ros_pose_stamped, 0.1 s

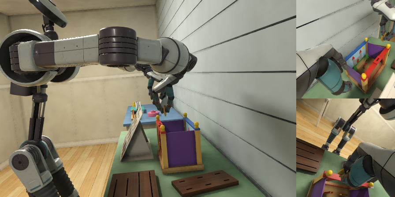R 592 -103 1069, 3 11 -99, -96 28 0, 2, tips 21 46 153, 29 67 155, 5 68 154. L 584 215 1101, -13 -26 -96, -89 45 0, 38, tips 21 -29 153, 30 -87 154, 6 -87 155. Base. Camera 474 -1225 1252, 4 99 -11, 100 -5 -9
right_pose: {position: {x: 0.5918, y: -0.1034, z: 1.0694}, orientation: {x: -0.599, y: 0.798, z: 0.033, w: 0.044}}
right_gripper: {position: 0.0015}
right_thumb: {thumb_x: 0.0212, thumb_y: 0.0458, thumb_z: 0.1531}
right_index: {index_x: 0.0293, index_y: 0.0670, index_z: 0.1547}
right_middle: {middle_x: 0.0054, middle_y: 0.0683, middle_z: 0.1542}
left_pose: {position: {x: 0.5839, y: 0.2146, z: 1.1011}, orientation: {x: 0.518, y: -0.842, z: 0.078, w: 0.127}}
left_gripper: {position: 0.0378}
left_thumb: {thumb_x: 0.0213, thumb_y: -0.0287, thumb_z: 0.1531}
left_index: {index_x: 0.0302, index_y: -0.0870, index_z: 0.1542}
left_middle: {middle_x: 0.0056, middle_y: -0.0869, middle_z: 0.1545}
base: {forward: 0.0000, left: 0.0000, turn_left: 0.000}

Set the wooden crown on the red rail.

right_pose: {position: {x: 0.5822, y: -0.0665, z: 1.0664}, orientation: {x: -0.644, y: 0.763, z: 0.035, w: 0.042}}
right_gripper: {position: 0.0000}
right_thumb: {thumb_x: 0.0224, thumb_y: 0.0565, thumb_z: 0.1494}
right_index: {index_x: 0.0298, index_y: 0.0594, index_z: 0.1523}
right_middle: {middle_x: 0.0056, middle_y: 0.0650, middle_z: 0.1528}
left_pose: {position: {x: 0.5840, y: 0.2147, z: 1.1021}, orientation: {x: 0.518, y: -0.843, z: 0.079, w: 0.126}}
left_thumb: {thumb_x: 0.0214, thumb_y: -0.0288, thumb_z: 0.1531}
left_index: {index_x: 0.0301, index_y: -0.0872, index_z: 0.1541}
left_middle: {middle_x: 0.0056, middle_y: -0.0866, middle_z: 0.1545}
base: {forward: 0.0002, left: 0.0000, turn_left: 0.000}
